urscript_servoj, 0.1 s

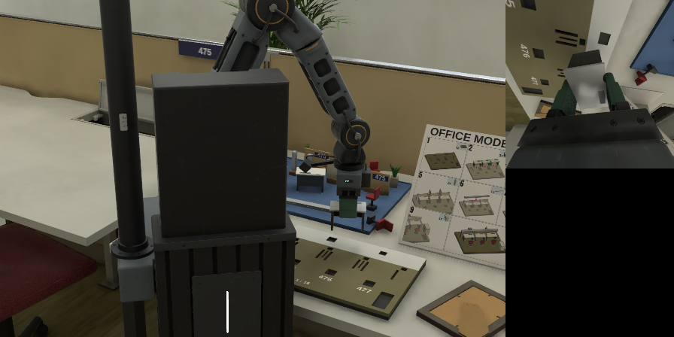R joints 87 17 135 -1 27 22, 73 -322 126, -1 -3 -100, 95 -31 0, 47. Torso joints 489. Base. Camera -1267 136 812, 91 -16 -39, -17 -99 0
servoj([1.5265, 0.2910, 2.3553, -0.0191, 0.4639, 0.3762])
rq_move(127)
set_torso([0.489])
set_base([0.000, 0.000, 0.0000])

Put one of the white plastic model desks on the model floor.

servoj([1.6464, 0.3279, 2.3853, -0.0168, 0.4253, 0.5251])
rq_move(154)
set_base([0.000, 0.000, 0.0002])
